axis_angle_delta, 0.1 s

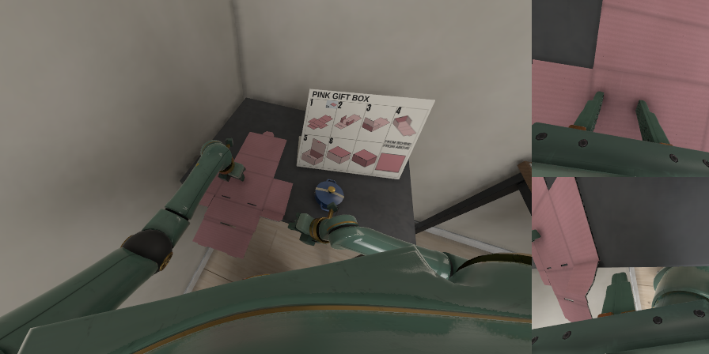R 291 -142 859, 43 40 -81, -41 -71 -57, 0. L 534 30 867, 27 -17 -95, -53 -85 0, 50. Base. Camera 106 -14 1461, 56 -11 -82, -19 -98 0

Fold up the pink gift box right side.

right position: 0.0 0.0 0.0; gripper: 0.0
left position: -1.0 0.6 -0.7; rotation: 0.76 0.54 -0.36 0.9
base: 0.0 0.0 0.0
